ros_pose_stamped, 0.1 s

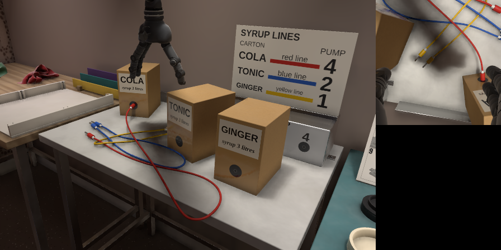R 751 209 1062, 5 4 -100, -52 86 1, 152, tips 0 -91 177, 15 89 178, -15 89 178. Base. Camera 312 -643 1295, 51 76 -40, 84 -55 2
pose: {position: {x: 0.7513, y: 0.2093, z: 1.0615}, orientation: {x: -0.269, y: 0.963, z: 0.011, w: 0.029}}
gripper: {position: 0.1523}
thumb: {thumb_x: 0.0000, thumb_y: -0.0908, thumb_z: 0.1766}
index: {index_x: 0.0152, index_y: 0.0890, index_z: 0.1780}
middle: {middle_x: -0.0152, middle_y: 0.0890, middle_z: 0.1782}
base: {forward: 0.0000, left: 0.0000, turn_left: 0.000}

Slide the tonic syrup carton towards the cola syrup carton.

pose: {position: {x: 0.7697, y: 0.1581, z: 1.0905}, orientation: {x: -0.248, y: 0.969, z: 0.007, w: 0.024}}
thumb: {thumb_x: 0.0000, thumb_y: -0.0907, thumb_z: 0.1767}
index: {index_x: 0.0152, index_y: 0.0894, index_z: 0.1784}
middle: {middle_x: -0.0152, middle_y: 0.0889, middle_z: 0.1783}
base: {forward: -0.0001, left: -0.0001, turn_left: 0.000}
